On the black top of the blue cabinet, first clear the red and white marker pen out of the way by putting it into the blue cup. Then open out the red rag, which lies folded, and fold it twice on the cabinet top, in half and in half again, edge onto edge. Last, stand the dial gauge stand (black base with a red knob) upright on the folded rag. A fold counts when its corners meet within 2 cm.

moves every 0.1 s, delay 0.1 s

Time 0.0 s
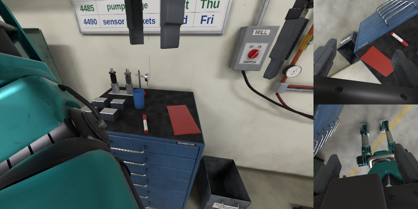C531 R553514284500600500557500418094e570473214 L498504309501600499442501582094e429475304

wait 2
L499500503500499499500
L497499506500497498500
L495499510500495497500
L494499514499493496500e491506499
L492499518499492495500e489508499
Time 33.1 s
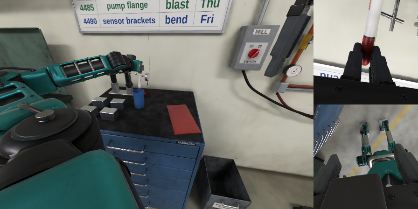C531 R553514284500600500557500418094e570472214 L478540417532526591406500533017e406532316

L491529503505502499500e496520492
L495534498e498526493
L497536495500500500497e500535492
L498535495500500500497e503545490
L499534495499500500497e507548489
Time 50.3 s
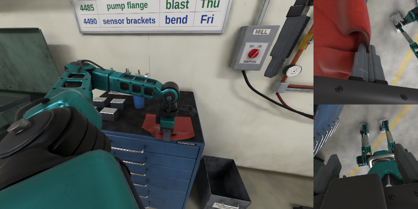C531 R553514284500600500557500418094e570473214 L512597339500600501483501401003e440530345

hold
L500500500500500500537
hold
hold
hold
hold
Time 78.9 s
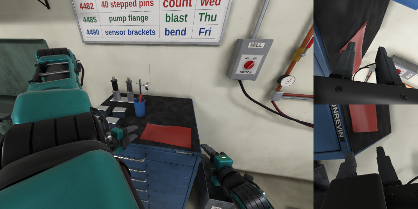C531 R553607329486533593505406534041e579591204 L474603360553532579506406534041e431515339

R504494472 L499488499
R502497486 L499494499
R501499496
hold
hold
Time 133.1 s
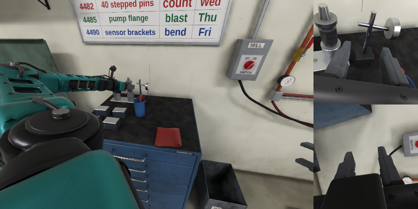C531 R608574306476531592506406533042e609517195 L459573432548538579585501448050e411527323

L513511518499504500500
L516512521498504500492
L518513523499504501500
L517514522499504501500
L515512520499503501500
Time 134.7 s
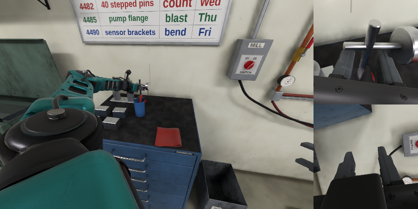C531 R608574306476531592506406533042e608517195 L475585452555541573580500439037e437537344

hold
hold
hold
hold
hold
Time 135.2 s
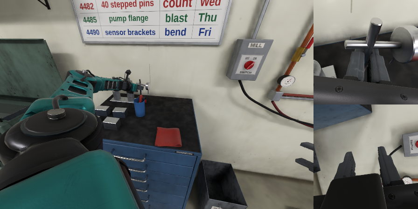C531 R608574306476531592506406533042e609517195 L475585452555540573580500439012e437537344

hold
L501495501
L501490501
L500482500
L499474499
L499472498
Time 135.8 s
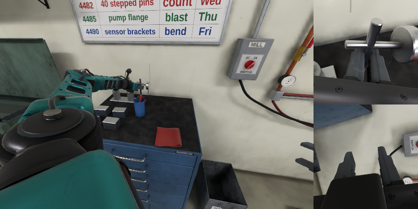C531 R608574306476532592506406534042e608517195 L475582452555543572579501439012e435535342

L500475497
L500483498
hold
hold
hold
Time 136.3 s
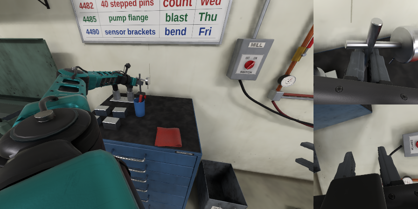C531 R608574306476531592506406534042e609517195 L475576452555541572579501439012e433534341

L510491493500504499500
L522488488500508499500
L533485481501512498500
L537484476501514498500
L537485471501515499500
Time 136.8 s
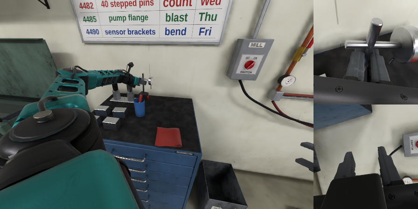C531 R608574306476532592506406534042e608517195 L485573446564542564570501429012e432534341

L535486468501515499500
L533487464500514498500
L530488461500514498500
L526490458500514498500
L522491456500514498500
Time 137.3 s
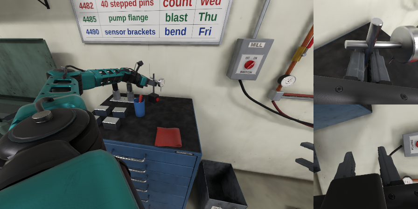C531 R608574306476531592506406534042e608517195 L503569428579542544548500412012e427533337

L520492455500513499500
L517493455501513499500
L515495454501512498500e488503489
L512496453500511498500e487504488
L510496452499511499500e487502488
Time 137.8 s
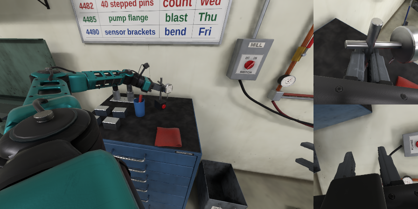C531 R608574306476531592506406534042e608517195 L513569404588542524526501403012e419534332

L509497452500511499500e488501488
L507498453500510499500
L506499454499509499500
L504501457499509499500
L503502459500509499500
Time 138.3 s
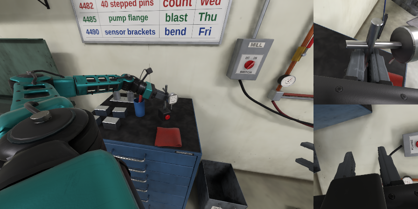C531 R608574306476531592506406534042e608517195 L518570379591542507507500400012e413534325

L502504463500508499500
L501506466499507499500
L500508472499505499500
L500509480500503499500
L499509488
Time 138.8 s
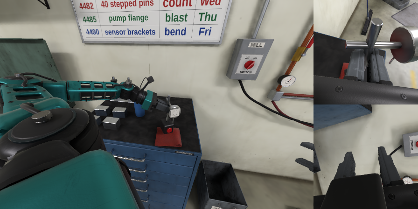C531 R608574306476531592506406534042e608517195 L519576361591541496495500400012e410534322

L499507494
L499503497
hold
hold
hold
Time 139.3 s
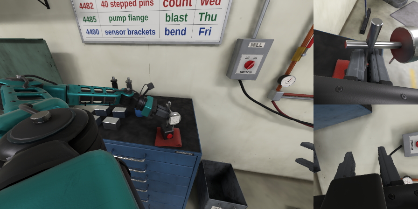C531 R608574306476531592506406534042e608517195 L519580359591541495494501400012e410535322

L499496499499500499500
hold
L499498499
L499500499
L499502499
L500503499499500499500
L500503498
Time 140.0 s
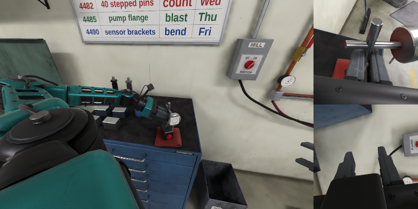C531 R608574306476531592506406534042e608517195 L519582359591541495494500400012e411536322

L499502499
L498501499
L499500499
L499500499
hold
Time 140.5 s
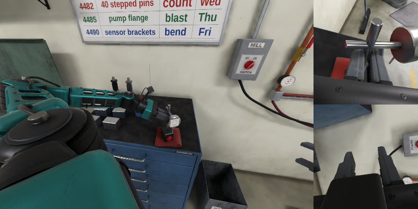C531 R608574306476531592506406534042e608517195 L519584359591541495494500400012e411536323

hold
hold
L500503499500500500524
hold
hold
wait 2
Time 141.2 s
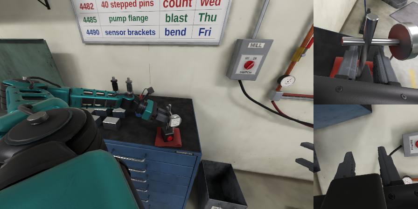C531 R608574306476531592506406534042e608517195 L519584359591540495494500400036e411536323

hold
L499499500
L496498500
L491496500
L485493501
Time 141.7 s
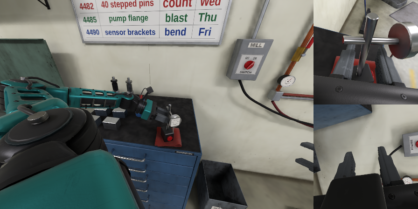C531 R608574306476531592506406533042e608517195 L517583359591540495495500400036e410536321

L477490501500501501503e488500483
L470487502
L465484503500500500521
L462482504
L461482505500500500534
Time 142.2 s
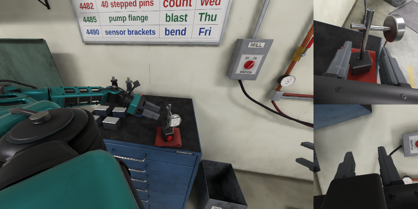C531 R608574306476531592506406533042e608517195 L500576361591541495494500400056e402535310

L461482506
L466484505500500499529
L472487504
L482492503
L493497501
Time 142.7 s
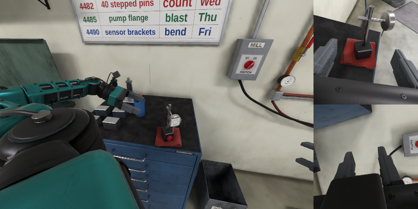C531 R608574306476531592506406533042e608517195 L483568363591541495494500400094e399534301

L499499501
hold
hold
hold
hold
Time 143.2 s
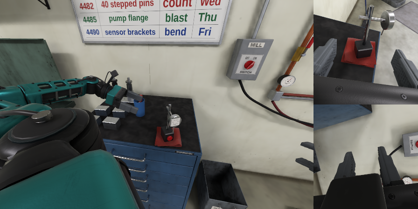C531 R608574306476531592506406533042e608517195 L482568363591540495494500400094e399534301

hold
hold
hold
hold
hold
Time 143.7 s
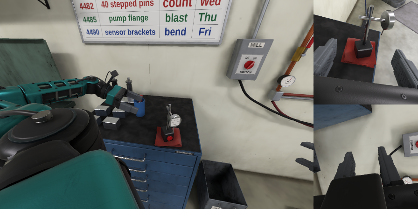C531 R608574306476531592506406533042e608517195 L483568363591540495494500400094e399534301

done
